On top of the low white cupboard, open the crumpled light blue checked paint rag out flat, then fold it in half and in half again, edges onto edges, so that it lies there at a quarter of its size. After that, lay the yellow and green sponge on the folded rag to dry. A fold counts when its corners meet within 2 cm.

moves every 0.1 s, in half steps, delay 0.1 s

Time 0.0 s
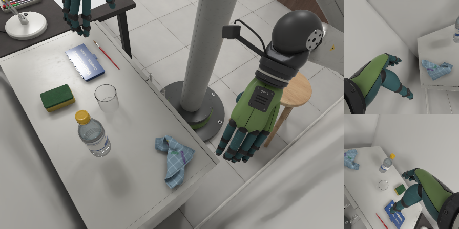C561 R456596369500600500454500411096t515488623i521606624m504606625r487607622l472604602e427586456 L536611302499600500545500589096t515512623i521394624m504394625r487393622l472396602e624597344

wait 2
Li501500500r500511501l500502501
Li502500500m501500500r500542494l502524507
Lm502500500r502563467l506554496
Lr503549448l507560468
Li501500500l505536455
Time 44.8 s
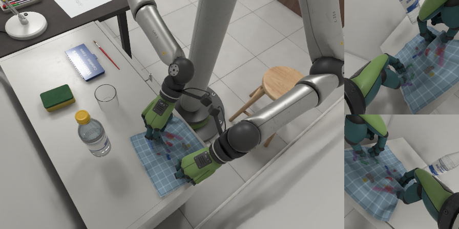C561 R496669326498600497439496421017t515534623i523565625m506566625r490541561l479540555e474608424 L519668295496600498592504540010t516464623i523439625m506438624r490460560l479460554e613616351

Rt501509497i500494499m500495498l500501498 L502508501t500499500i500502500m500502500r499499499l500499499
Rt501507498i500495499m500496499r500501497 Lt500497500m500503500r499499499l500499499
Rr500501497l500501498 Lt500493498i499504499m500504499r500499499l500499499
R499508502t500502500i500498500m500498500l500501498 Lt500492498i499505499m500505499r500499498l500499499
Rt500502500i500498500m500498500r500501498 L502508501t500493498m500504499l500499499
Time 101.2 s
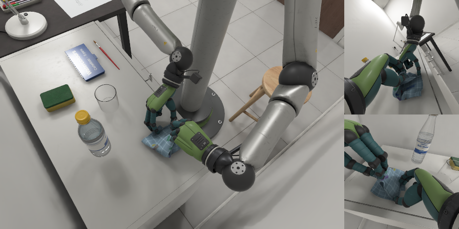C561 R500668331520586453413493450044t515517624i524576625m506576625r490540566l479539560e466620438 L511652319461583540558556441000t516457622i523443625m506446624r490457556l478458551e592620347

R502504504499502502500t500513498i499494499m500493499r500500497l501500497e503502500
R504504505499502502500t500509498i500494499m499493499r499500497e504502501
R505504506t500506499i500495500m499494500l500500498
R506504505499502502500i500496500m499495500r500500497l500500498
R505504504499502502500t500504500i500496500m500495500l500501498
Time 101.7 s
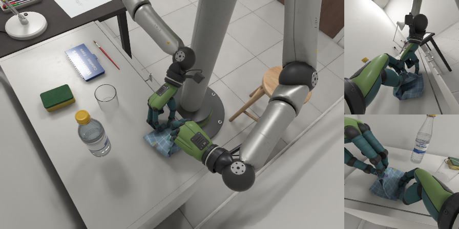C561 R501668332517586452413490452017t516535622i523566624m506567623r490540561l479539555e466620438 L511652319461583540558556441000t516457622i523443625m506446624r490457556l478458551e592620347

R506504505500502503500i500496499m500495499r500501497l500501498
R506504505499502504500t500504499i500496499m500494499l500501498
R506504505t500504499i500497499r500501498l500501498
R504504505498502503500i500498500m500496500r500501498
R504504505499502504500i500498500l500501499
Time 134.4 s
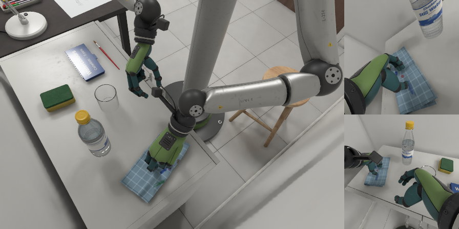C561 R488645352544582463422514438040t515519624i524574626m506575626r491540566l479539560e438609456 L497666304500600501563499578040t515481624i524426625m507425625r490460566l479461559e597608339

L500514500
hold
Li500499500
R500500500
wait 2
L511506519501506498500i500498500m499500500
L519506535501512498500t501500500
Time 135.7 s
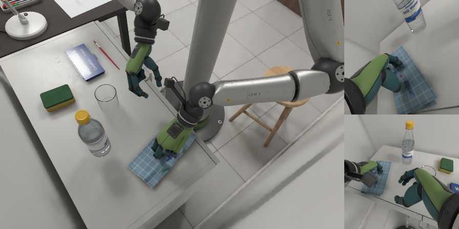C561 R488645352544582463423514438040t515519624i524574626m506575626r491540566l479539560e438609456 L503668315500600500571500570041t515480624i524425626m506425626r490460566l479461559e604608341

L524506544501514498500m500501500
L524506544501514498500e527482501
L522502540502512497500i500501500
L518484526502508497500m500501500
L510464513502504501500t500502500i500499499m500499499
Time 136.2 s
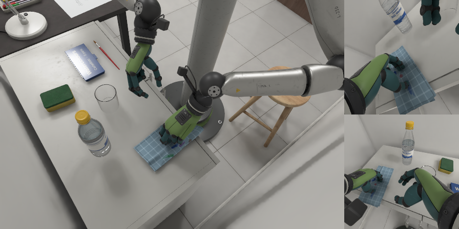C561 R488645352544582463423514438040t515519624i524574626m506575626r491540566l479539560e438609456 L508668325501600500579500561040t516481624i524426626m506426626r490460566l479461559e612604342

L511456509493500509500
L518464516487500517500i500498500m500498500
L526472522482500524500
L529478528479500527500
L532482530478500528500
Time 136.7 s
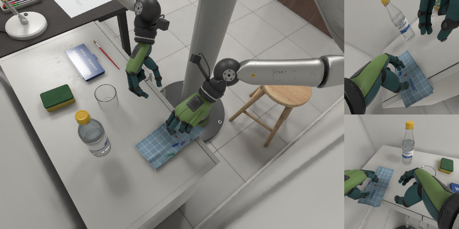C561 R488645352544582463423514438040t515519624i524574626m506575626r491540566l479539560e438609456 L513658329487598489578517560043t515482624i524424626m506424625r490460566l479461559e621599343

L532488530478500528500
L535498533478502528500
L537504537480502530500
L539508538480500530500
L542510537477500530500
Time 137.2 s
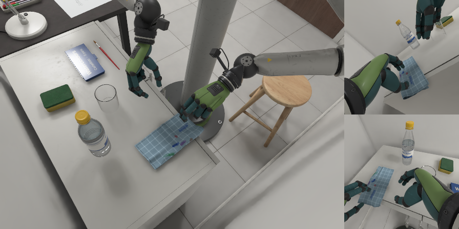C561 R488645352544582463423514438040t515519624i524574626m506575626r491540566l479539560e438609456 L521656337461587470569549553043t515482624i524424626m506424625r490460566l479461559e636596352

L542512537477500530500e532510540
L540516536478500528500e525516540
L535528530478500528500e517532543
L530544526479500527500
L522560520480500525500
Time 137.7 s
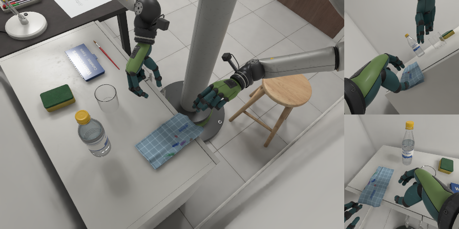C561 R488645352544582463423514438040t515519624i524574626m506575626r491540566l479539560e438609456 L531660346441566454553575540043t515482624i524424626m506424625r490460566l479461559e644600363

L515566514483500522500
L508546509489502514500
hold
hold
hold
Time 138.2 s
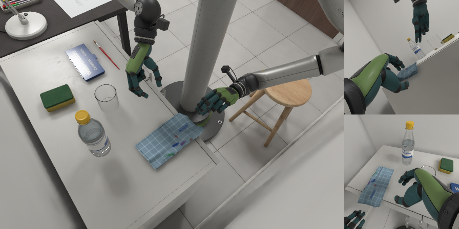C561 R488645352544582463422514438040t515519624i524574626m506575626r491540566l479539560e438609456 L534670348432553449542585532043t515482624i524424626m506424625r490460566l479461559e641612372

L484510485494498508500t500502500i500498500m500498500
L466518471488500516500
L456518466487500517500
L455514463488500516500
L460508467491500511500t500501500
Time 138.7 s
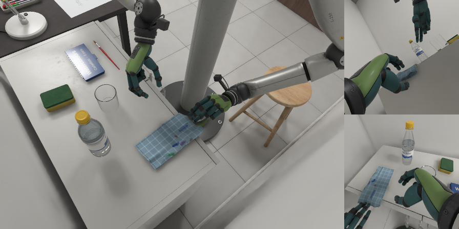C561 R488645352544582463422514438040t515519624i524574626m506575626r491540566l479539560e438609456 L526673342428541445533591525047t515484624i524422626m506422625r490460566l479461559e635620373

L468502475
L483498487
L494494495
L500484500
L503476502
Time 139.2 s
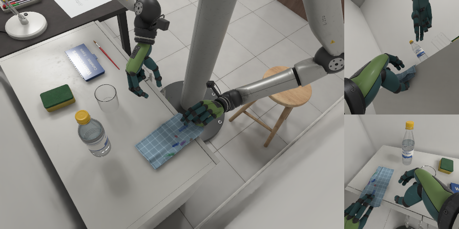C561 R488645352544582463422514438040t515519624i524574626m506575626r491540566l479539560e438609456 L520672337426537444530593522048t515485624i524422626m506422625r490460566l479461559e629625373

L503472502
L503474502
L502484501
hold
hold
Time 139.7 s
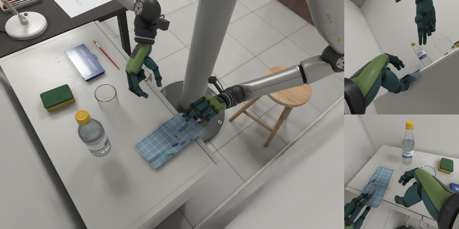C561 R488645352544582463422514438040t515519624i524574626m506575626r491540566l479539560e438609456 L521667338426537444530593522048t515485624i524422626m506422625r490460566l479461559e632621371

hold
L500502500t500498500i500501500m500501500
L502504501t500493499i500504499m500503499r500500499l500500499
L502506501t500495500i500505500m500505500r499500500l500500501
L502506501t500496500i500505500m500505500r500500501l500500501
L502506501t500497500i500504500m500504500r500500501
L502506501t500497500i500505500m500505500
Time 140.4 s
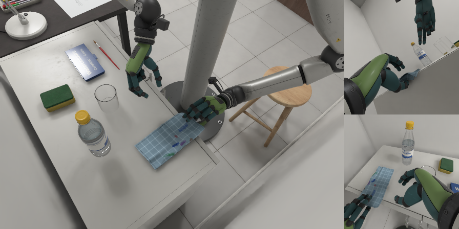C561 R488645352544582463422514438040t515519624i524574626m506575626r491540566l479539560e438609456 L521668338426537444530593522037t515479624i524427625m506427625r490460566l479461560e632622372

L502506501t500497500i500505500m500505500
L502504501t500497500i500505500m500505500
L502504501t500497500i500505500m500505500
L502506501t500494500i500505500m500505500
Lt500497500i500505500m500505500
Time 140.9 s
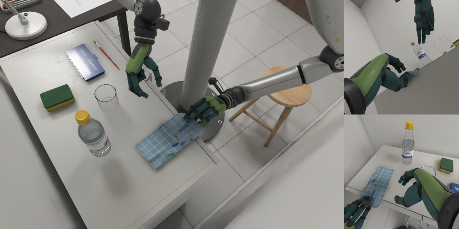C561 R488645352544582463422514438040t515519624i524574626m506575626r491540566l479539560e438609456 L522669338426537444530593522025t515475624i524435625m506434625r490460567l479461560e631622372

L500504500t500496500m500504500
Lt499496500i500505500m500505500
Li500505500m500505500
Lt500496500i500505500m500505500
Lt500496500i500506500m500505500
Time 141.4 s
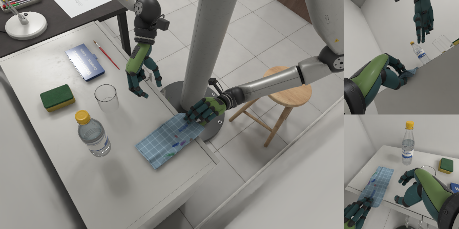C561 R488645352544582463422514438040t515519624i524574626m506575626r491540566l479539560e438609456 L522670338426537444530593522011t515469624i524442626m506442625r490460567l479461560e631623372

Lt500496500i500506500m500505500
Lt500496500i500506499m500505500
Lt500496500i499506499m500505500
Lt500496500m500505500
Lt500495500
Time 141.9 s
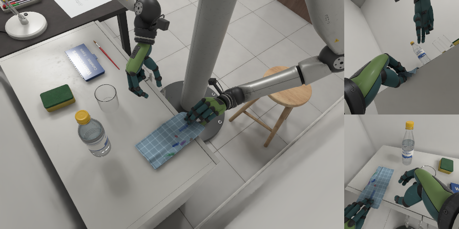C561 R488645352544582463422514438040t515519624i524574626m506575626r491540566l479539560e438609456 L522670338426537444530593522000t515464624i524450625m506449626r490460567l479461560e631623372

Lt500493499
Lt500494498m500504498r500500499
Lt501488496i498506498m499507496r500500498l500500498
Lt502483494i497508497m499510495r500500497
Lt502482494i497508497r500500497l501500497
L500498500501500498500i498508497r500500497
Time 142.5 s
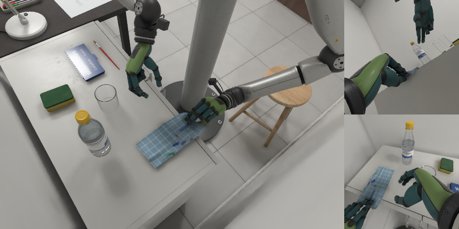C561 R488645352544582463422514438040t515519624i524574626m506575626r491540566l479539560e438609456 L522670338426537444530593522000t515463625i524452625m507451626r490460565l479461558e631623372

L496484495509500489500r500500497l501499497
L493468489517498478500r500500497
L489460489521498473500r500500497l500500498
L484458488522500472500r500499497l500500498
L483462487522500472500l500500498
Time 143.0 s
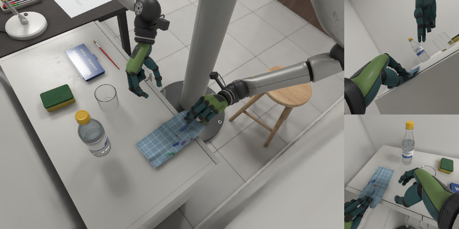C561 R488645352544582463423514438040t515519624i524574626m506575626r491540566l479539560e438609456 L521665337433552447541585532000t515463625i524452625m508451627r490460560l479460555e636616369

L481464485521500473500r500499498l500499498
L478466483521500473500r500499498l500499498
L475468480521500473500
L473472479522500472500r499499499l500499499
L475476480522500472500r499499499
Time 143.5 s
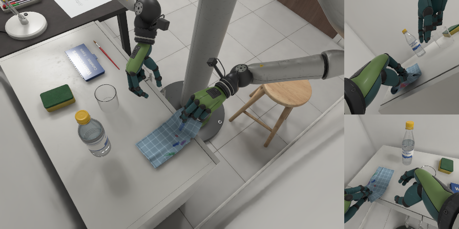C561 R488645352544582463422514438040t515519624i524574626m506575626r491540566l479539560e438609456 L515656333450577461561564547000t515463625i524452625m508451627r490458557l478459551e636607360

L474478478522500472500r500498499
L471482475522500472500
L468484475522500472500
L468488475522498472500
L468488475525498471500
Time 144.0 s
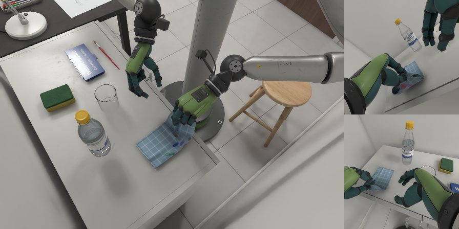C561 R488645352544582463422514438040t515519624i524574626m506575626r491540566l479539560e438609456 L508651328472593477574536556000t515463625i524452625m508451627r490457556l478458551e625600346

L472488478522500474500
L481492488513502483500
hold
hold
hold
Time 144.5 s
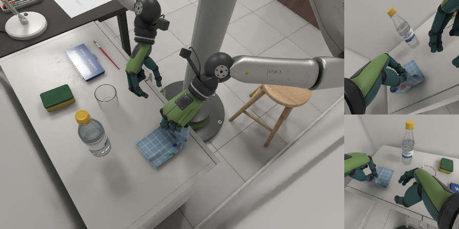C561 R488645352544582463422514438040t515519624i524574626m506575626r491540566l479539560e438609456 L503649324489599491579514560000t515463625i524452625m508451627r490457556l478458551e614600340

hold
L500500500
hold
L497502498501500498500
L485510486509498489500e470500487
L472516474516498479500
L465518470518500476500
L468520473520500475500
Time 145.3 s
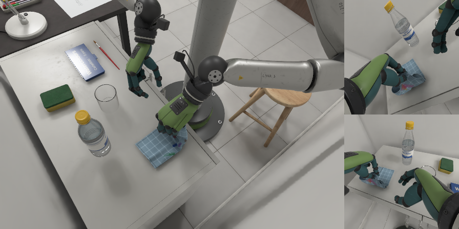C561 R488645352544582463422514438040t515519624i524574626m506575626r491540566l479539560e438609456 L501651321497600497579504561000t515463625i524452625m508451627r490457556l478458551e608600338

L471524475518500476500
L473526476518500476500
L474528478517500478500
L474530478517500478500
L476534479517500478500
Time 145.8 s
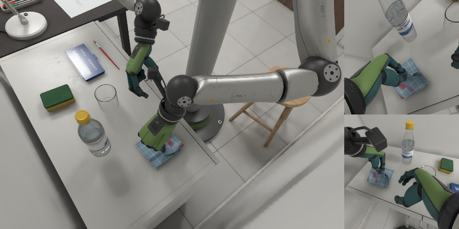C561 R488645352544582463422514438040t515519624i524574626m506575626r491540566l479539560e438609456 L494658315519597515577476559000t515463625i524453625m508451627r490457556l478458551e588603335

L479530481513500480500
L487518490507500488500
hold
L502500501500500500500
hold
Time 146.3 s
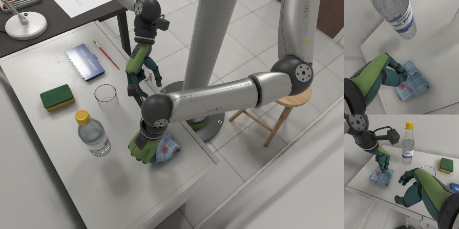C561 R488645352544582463422514438040t515519624i524574626m506575626r491540566l479539560e438609456 L490664312533591525572459555000t515463625i524453625m508451627r490457556l478458551e574604335

hold
hold
hold
L497508498491500511500
L496514495483500522500
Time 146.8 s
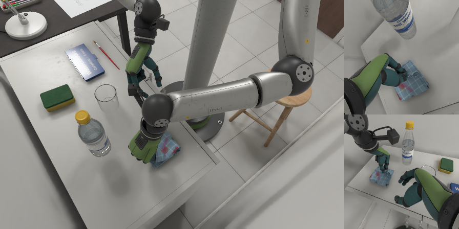C561 R488645352544582463422514438040t515519624i524574626m506575626r491540566l479539560e438609456 L490664312532592524573460556000t515463625i524453625m508451627r490457556l478458551e575604335

L498514496480500525500
L497508498482500524500
L497504500488500516500t501488496i498501499m498503497r500501502l500501501
Lt500500498i501491501m499492498r500502505l501501503
Lt500508499i501484501m499485499r500504507l501503506
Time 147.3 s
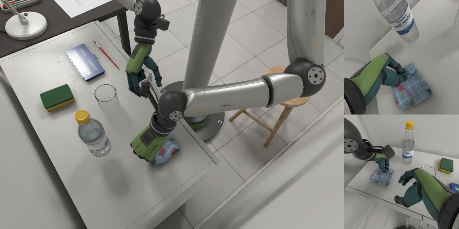C561 R488645352544582463423514438040t515519624i524574626m506575626r491540566l479539560e438609456 L488666311514599510578483560000t515463625i524452625m507450626r490457557l478459552e584607337

Lt500511500i500483500m499484500r500502507l501502507
hold
Li499495500m499496500r500499503
Lt500501500
L498500499499500502500
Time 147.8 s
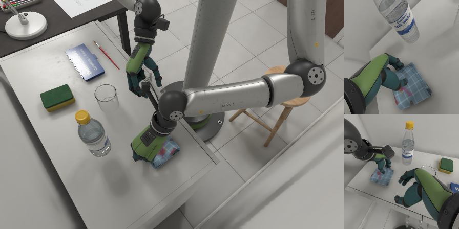C561 R488645352544582463422514438040t515519624i524574626m506575626r491540566l479539560e438609456 L488666311514599510578483560024t515473624i524433626m506433625r490460565l479461559e585607337

L494502495491500511500
L488502493485500519500
L482500491485500519500
L474500488489500514500
L471500485
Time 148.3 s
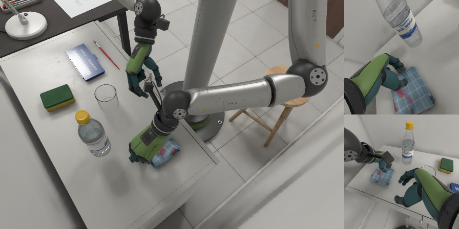C561 R488645352544582463423514438040t515519624i524574626m506575626r491540566l479539560e438609456 L485666309502600501579498561024t515473624i524433626m506433625r490459566l479461559e587609338

L471498482
L475488480e475490493
L482476481
L500458477
L517444475
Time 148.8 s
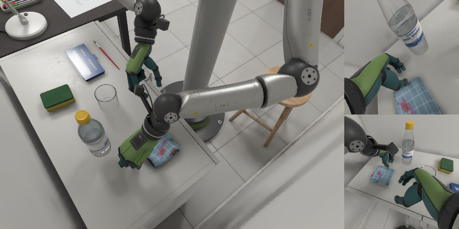C561 R488645352544582463422514438040t515519624i524574626m506575626r491540566l479539560e438609456 L478663304501600500579500561024t515473624i524433626m506433625r490459566l479461559e581608337

L536444473
L542454475
L529474485
L509492495
hold
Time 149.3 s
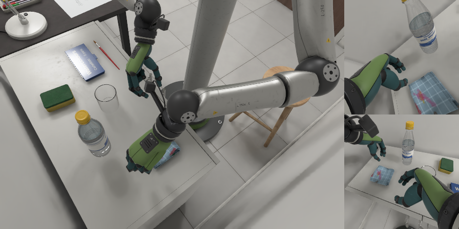C561 R488645352544582463423514438040t515519624i524574626m506575626r491540566l479539560e438609456 L486652298500600500579500561024t515473624i524433626m506433625r490459566l479461559e588602334

hold
R477494497502486507500t500498500i500503500m500503500 L516492495499500502500t500503500i500498500m500498500
R454488497502474514500t500492500i500508500m500508500 L534484489498500503500t500508500i500492500m500492500
R441486497502470517500t500487500i500513500m500513500 L542482485496500505500t500513500i500487500m500487500
R443486499502470517500t500483500i500516500m500516500 L539482485t500515500i500485500m500485500
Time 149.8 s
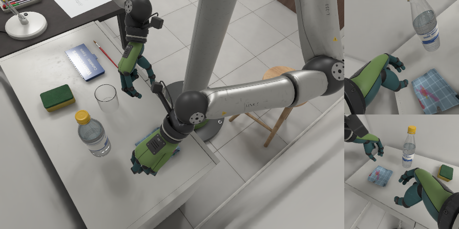C561 R482644352542585469430509429051t515514624i524580626m506580626r491540566l479539560e435605457 L491649296499600498579502561035t515478624i524428626m506428625r490459566l479461559e592601334

R441486497501468516500t500486500i500514500m500514500 L538484487499500504500t500510500
R442484496501468516500 L540484488499500504500
R442484496502468517500 L541484486498500503500
R443486499502468517500e478448506 L541482486498500503500
R446486498502470514500 L541484486498500503500
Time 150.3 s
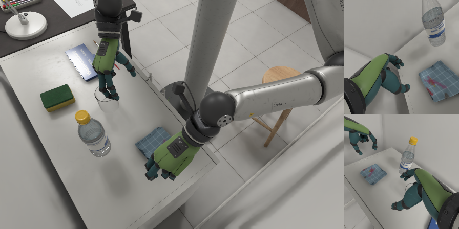C561 R466640352536592483453502412084t514498624i524596626m506596626r491540566l479539560e427593461 L501645292495600496579506561060t515490624i524416626m506416625r490459566l479461559e604596335

R443484499501470516500 L541482486498500503500
R442486496502468517500 L541484486498500503500
R443492499502468517500 L540486488498500503500
R442498500498468516500 L541486489496500505500
R440508502495470516500 L542488492
